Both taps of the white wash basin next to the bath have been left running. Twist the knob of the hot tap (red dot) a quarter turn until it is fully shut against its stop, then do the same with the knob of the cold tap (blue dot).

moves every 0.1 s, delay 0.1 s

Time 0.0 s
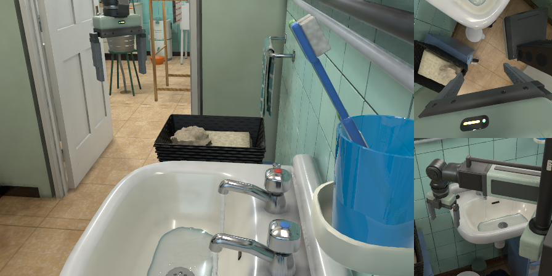C524 R442562496500600500423500437110e425495478

hold
R500502500
R500508500e500509500
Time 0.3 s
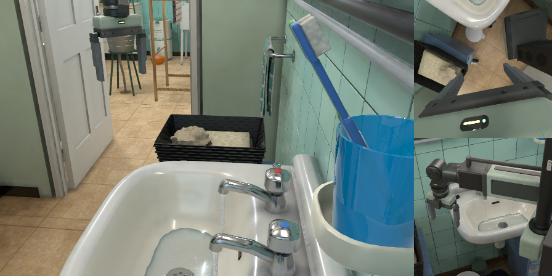C524 R442562496500600500423500437110e425495478

R500517500e500516500
R500524500e500522500
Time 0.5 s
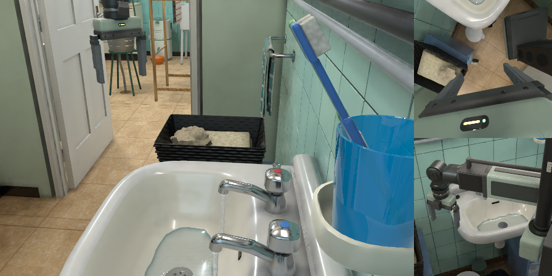C524 R442565496500600500423500437110e425497478

R500529500e500523500
R500529500e500522500
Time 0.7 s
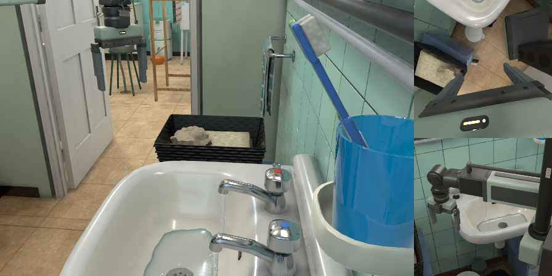C524 R442570496500600500423500437110e425501478

R500528500e500522500
R500529500e500522500
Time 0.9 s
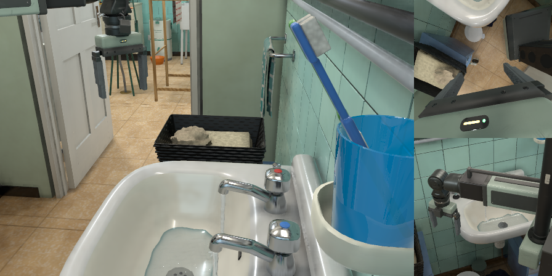C524 R442575496500600500423500437110e425507478

R500528500e500522500
R500525500e500522500
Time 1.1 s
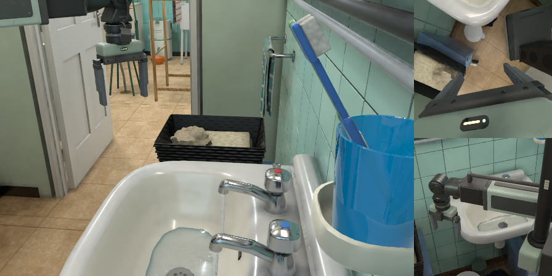C524 R442580496500600500423500437110e425511478

R500518500e500518500
hold
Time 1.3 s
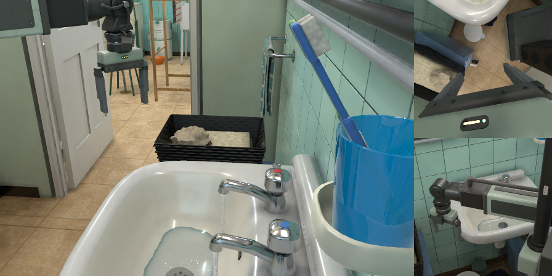C524 R442585496500600500423500437110e425517478

hold
hold
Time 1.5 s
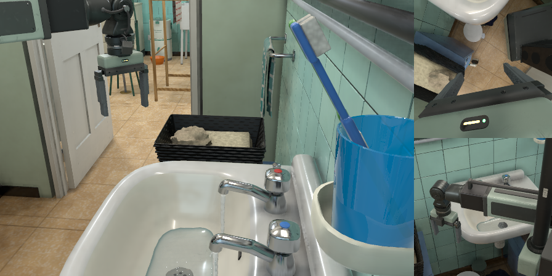C524 R442586496500600500423500437110e425519478

hold
hold
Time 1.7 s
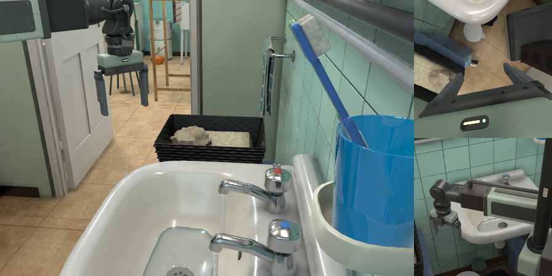C524 R442586496500600500423500437110e425519478

R502500498500500500462
R505500495500499500500
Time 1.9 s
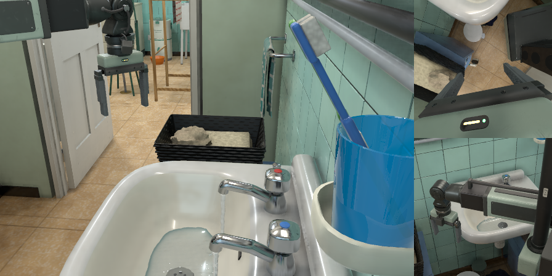C524 R442586496500600500423500437110e425519478

R509500491500498500500
R512500488500497500500
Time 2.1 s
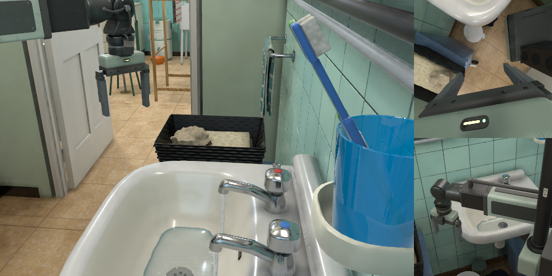C524 R444586495500600500423500436110e426519477

R516500485500496500500
R520500482500496500500
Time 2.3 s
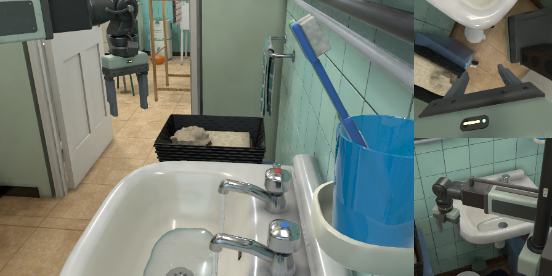C524 R447586492500600500425500434072e428519475

R524500479500495500500
R526500476500494500500
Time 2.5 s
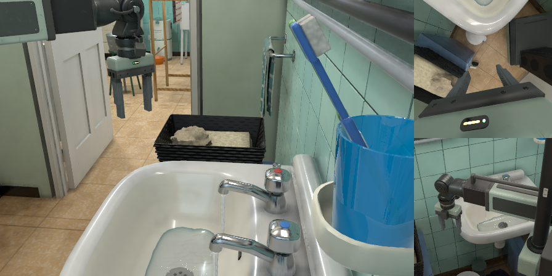C524 R451586488500600500427500432072e432519472

R529500473499494499500
R531500472499493499500
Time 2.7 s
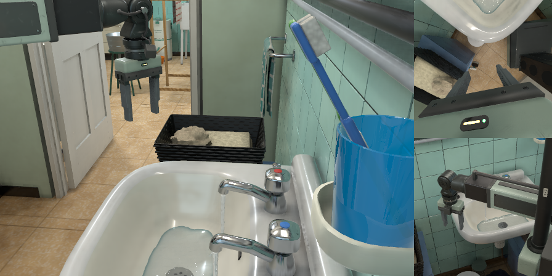C524 R457586483499600501430500428072e437519468

R534500471500492500500
R535500470500492500500
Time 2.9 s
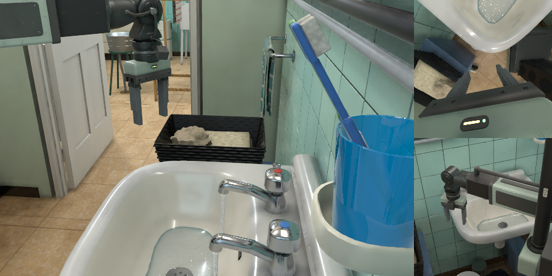C524 R464586477500600500435500424072e442519463

R535500469500492499500
R536500468499492499500
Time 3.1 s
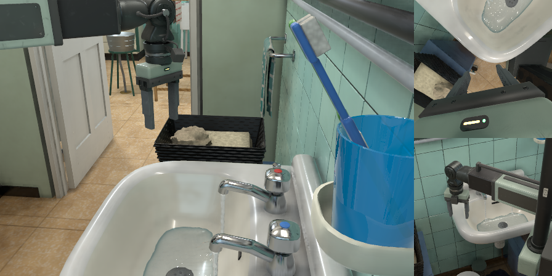C524 R472586470499600501439500420072e450519458

R538500467499492500500
R540500466500492500500
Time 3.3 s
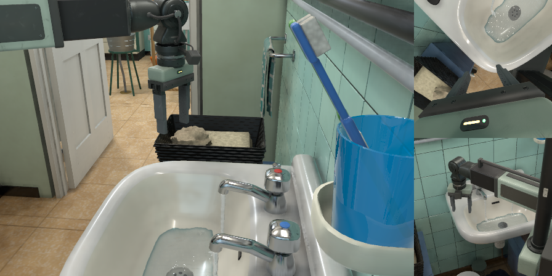C524 R480586463500600500444500417072e456519452

R540500465500491499500
R540500464499491499500
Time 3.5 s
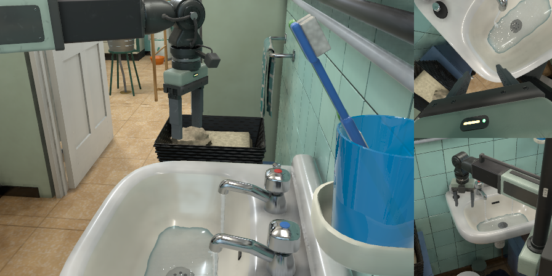C524 R489586456499600501450500414072e465519446

R539500464499491499500
R537500465500492499500
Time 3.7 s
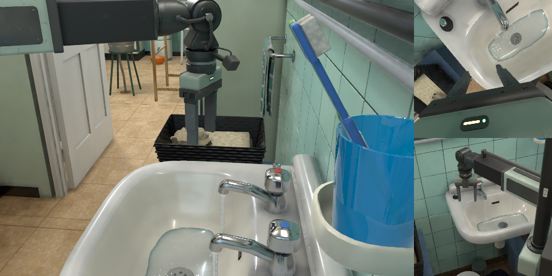C524 R498586448499600500456500410072e473519440

R536499467500492499500
R536500469499492500500
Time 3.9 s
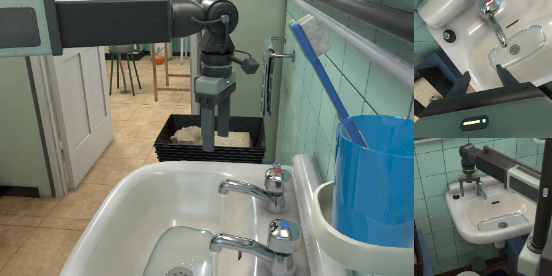C524 R506586441500600501462501408072e480519434

R534500471499493500500
R532500472500493499500
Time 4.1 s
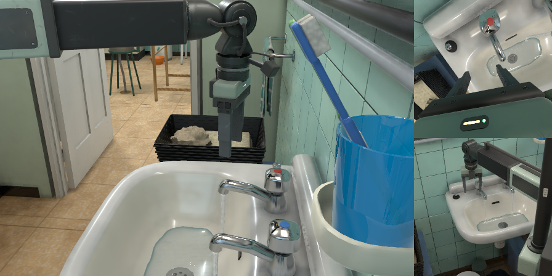C524 R513586434499600500467500405072e488518429

R530499473500493499500
R528500475499494499500
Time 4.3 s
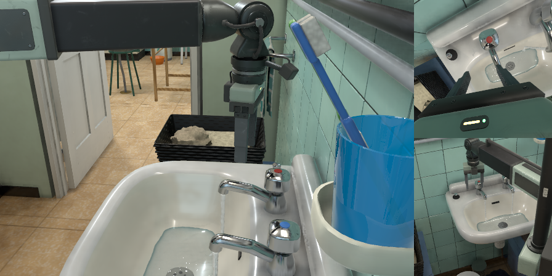C524 R520585428500600501472501404072e494518424

R525500478499495500500
R522500481500495500500
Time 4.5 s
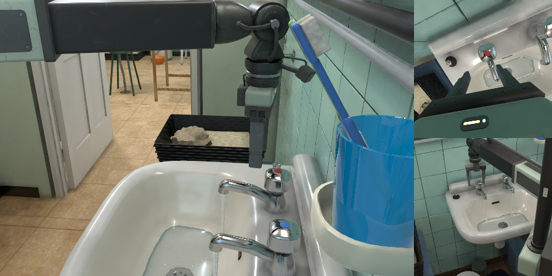C524 R526586423500600500477500403072e500518419

R518500484500496499500
R514500487500497499500
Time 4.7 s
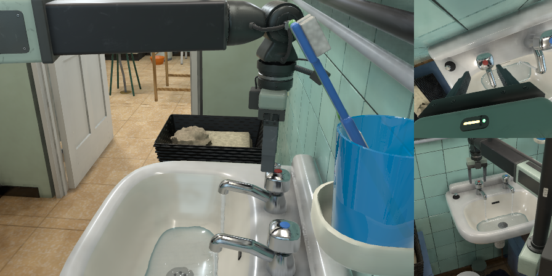C524 R531586419499600500480500402072e506518416

R509500491500498500500
R505500495
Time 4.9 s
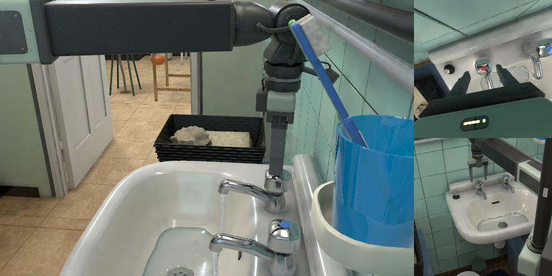C524 R533585417500600500482500402072e508518413

R502500498
hold
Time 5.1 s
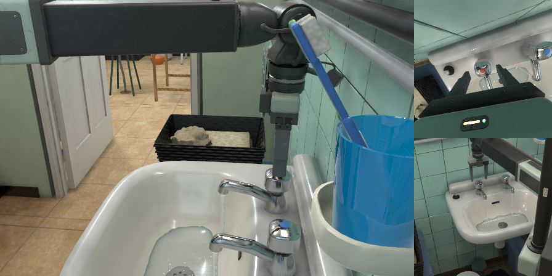C524 R534586416500600500483500402072e510518412

hold
hold
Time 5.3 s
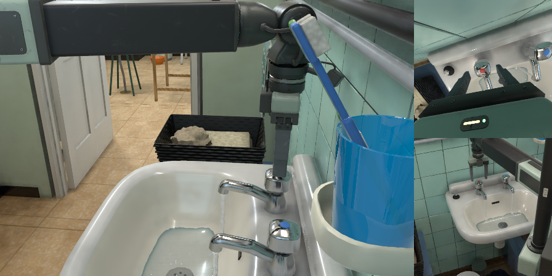C524 R534586416500600500482500402072e510518412

R500502500
R500509500500499500500e499509501
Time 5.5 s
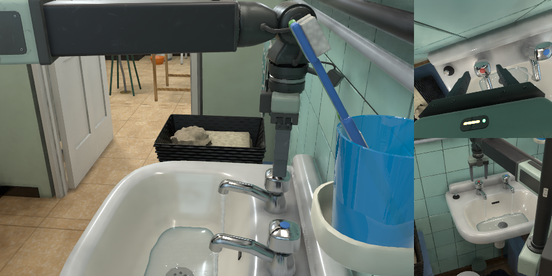C524 R534586416500600500482500402072e510518412

R500517500e499517501
R500523500e499521501
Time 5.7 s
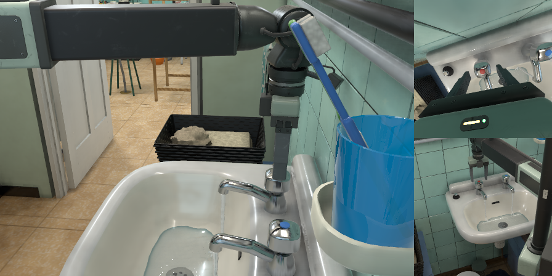C524 R534588416500600500483500401072e510520412

R500523500e499522501
R500518500e499519501
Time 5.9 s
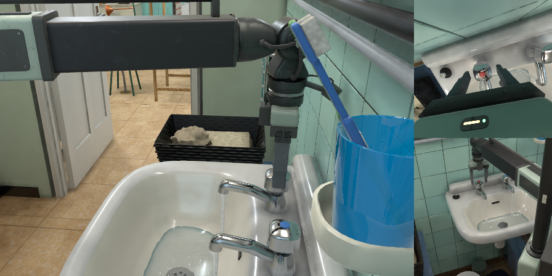C524 R534593416500600500483500401072e510525412

R500509500e499509501
hold
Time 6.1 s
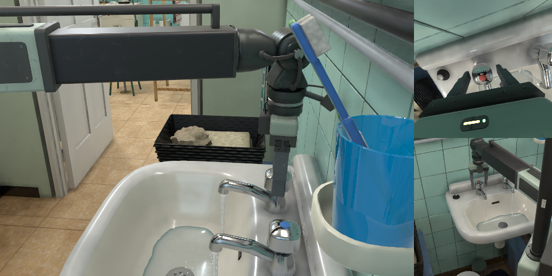C524 R534597416500600500483500401072e510529412

hold
hold
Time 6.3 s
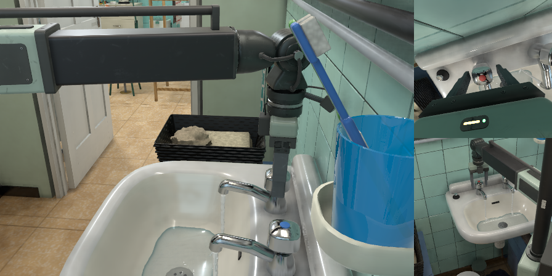C524 R534597416500600500483500401072e510530412

R500500500
R500500500500500500494
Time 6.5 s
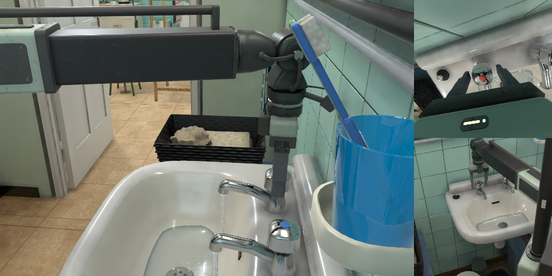C524 R534597416500600500483500401072e510530412

hold
hold
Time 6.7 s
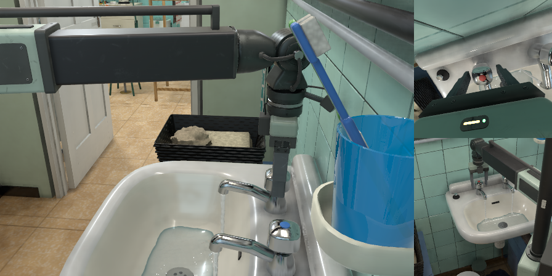C524 R534597416500600500483500401071e510530412

R500500500500500500494
hold
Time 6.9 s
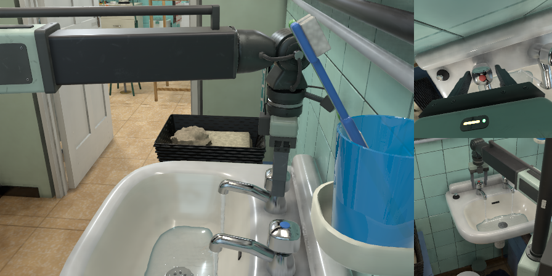C524 R534597416500600500483500401060e510530412

R500500500500500500494
hold
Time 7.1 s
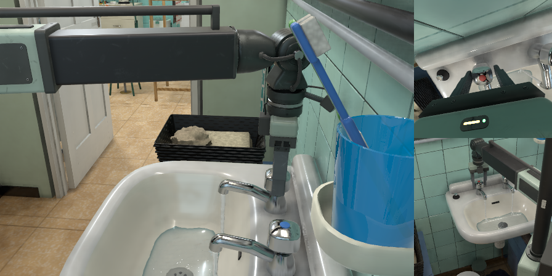C524 R534597416500600500483500401054e510530412

R500500499500500500494
hold
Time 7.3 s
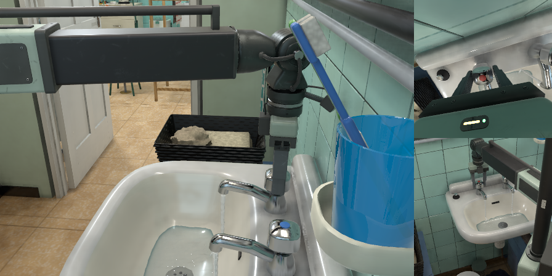C524 R534597416500600500483500401051e510530412

R500500498500500500494
hold
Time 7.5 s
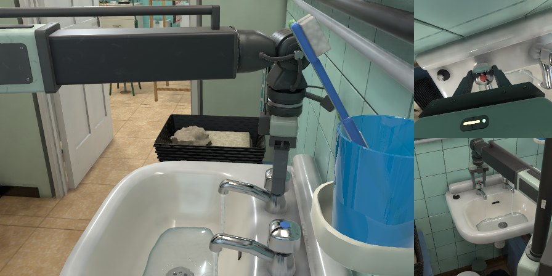C524 R534597416500600500483500401052e510530412

hold
R499500498500505500500
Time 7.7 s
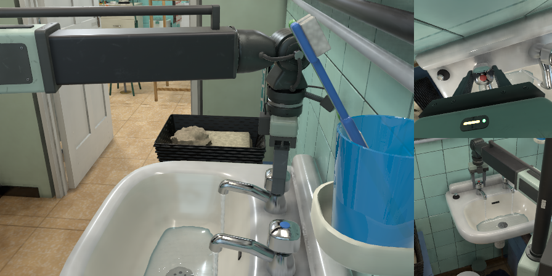C524 R534597416500600500483500401052e510530412

R499500498500510500500
R499500499500514500500
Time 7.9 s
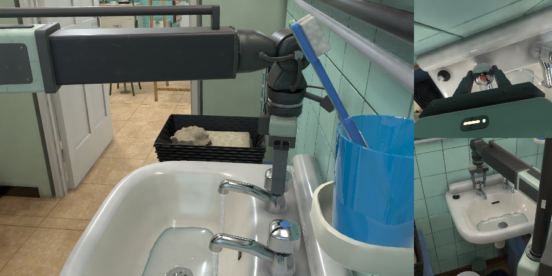C524 R534597416500600500479500402052e510530412

R499500499500516500500
R499500499500516500500
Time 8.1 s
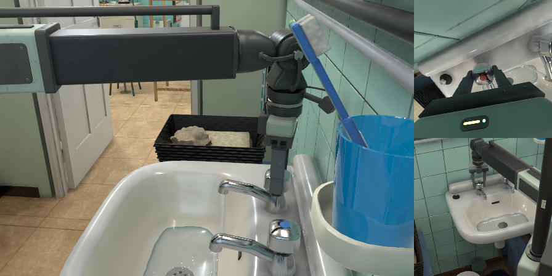C524 R534597416500600500468500405052e510530412

R500500499500516500500
R500500499500516500500
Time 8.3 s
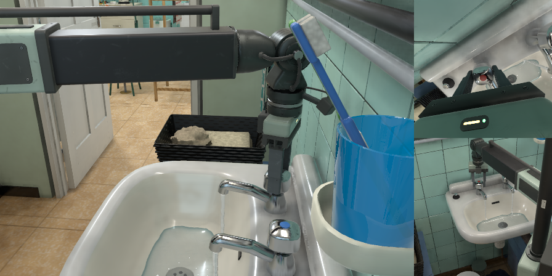C524 R534597416500600500457500410052e510530412

R500500499500515500500
R500500500500513500500
